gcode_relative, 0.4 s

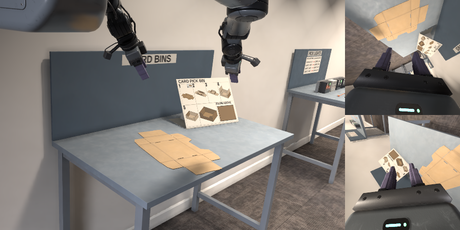R 837 -264 1253, 77 -1 -64, -64 -3 -77, 36. L 611 45 1254, 61 -16 -77, 71 54 45, 56. Base. Camera -463 -503 1449, 89 34 -29, 38 -92 9

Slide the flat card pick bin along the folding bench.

T1 G91 G1 X-0.2 Y0.0 Z-32.3
T2 G91 G1 X-0.1 Y0.1 Z-31.8
